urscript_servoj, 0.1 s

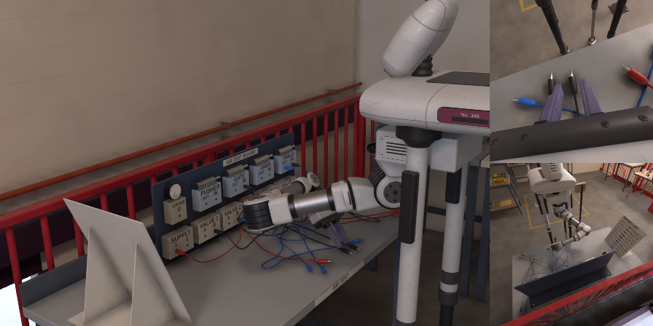R joints -38 78 101 120 67 96 102, 467 -149 33, -64 8 -76, 12 99 0, 28. Torso joints 655. Base. Camera -361 1349 824, 61 -74 -29, -78 -62 -4
servoj([-0.6592, 1.3610, 1.7597, 2.0977, 1.1639, 1.6738, 1.7780])
rq_move(189)
set_torso([0.655])
set_base([0.000, 0.000, 0.0000])

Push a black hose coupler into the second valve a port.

servoj([-0.6647, 1.3443, 1.7927, 2.1088, 1.1961, 1.6549, 1.7793])
set_base([0.000, 0.000, -0.0001])
